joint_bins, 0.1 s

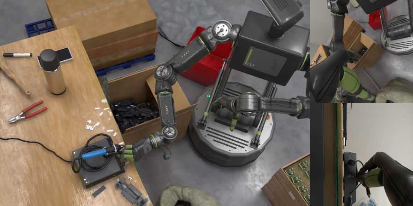R joints 56 36 -59 70 -29 -69 36, 688 -437 799, 26 -90 -34, 88 8 47, 0, tips 14 41 125, 17 52 126, 6 43 68, -10 41 61, -21 40 55. L joints 111 2 -85 64 130 -93 -83, 436 -78 957, 26 0 -97, 82 53 22, 96, tips 15 12 123, 21 -106 124, 4 -107 126, -13 -107 122, -28 -104 102. Torso joints 223. Camera 1244 -155 2335, -48 -13 -87, -36 93 5

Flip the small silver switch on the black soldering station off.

127 128 128 127 127 128 129 0 128 131 126 128 125 127 128 128 126 128 128 126 128 129 126 128 128 128 128 128 128 128 255 128 128 128 128 128 128 128 128 128 128 128 128 128 128 128 128
